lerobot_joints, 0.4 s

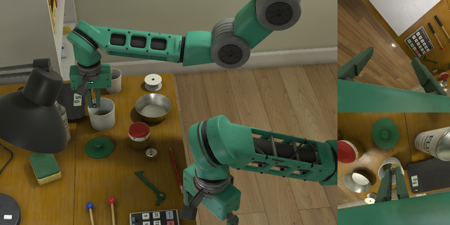R joints 46 10 16 69 141 116 42, 358 -601 92, 0 0 -100, 80 -60 0, 11. L joints -27 31 -8 94 108 161 135, 476 -4 253, 0 0 -100, 0 -100 0, 104. Torso joints 466. Base. Camera 969 463 1205, -47 -56 -69, -76 65 -1
{"right_j1.pos": 45.6, "right_j2.pos": 10.2, "right_j3.pos": 15.8, "right_j4.pos": 68.7, "right_j5.pos": 141.5, "right_j6.pos": 116.2, "right_j7.pos": 42.3, "right_grip.pos": 11, "left_j1.pos": -26.7, "left_j2.pos": 31.3, "left_j3.pos": -8.5, "left_j4.pos": 94.5, "left_j5.pos": 108.4, "left_j6.pos": 161.2, "left_j7.pos": 135.0, "left_grip.pos": 100, "t1.pos": 465.7, "forward.pos": 0.0, "left.pos": 0.0, "turn_left.pos": 0.0}

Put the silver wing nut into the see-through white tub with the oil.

{"right_j1.pos": 48.9, "right_j2.pos": 8.1, "right_j3.pos": 16.6, "right_j4.pos": 70.4, "right_j5.pos": 140.9, "right_j6.pos": 116.9, "right_j7.pos": 38.6, "right_grip.pos": 0, "left_j1.pos": -26.7, "left_j2.pos": 31.3, "left_j3.pos": -8.5, "left_j4.pos": 94.5, "left_j5.pos": 108.4, "left_j6.pos": 161.1, "left_j7.pos": 135.1, "left_grip.pos": 100, "t1.pos": 465.7, "forward.pos": 0.0, "left.pos": 0.2, "turn_left.pos": 0.0}
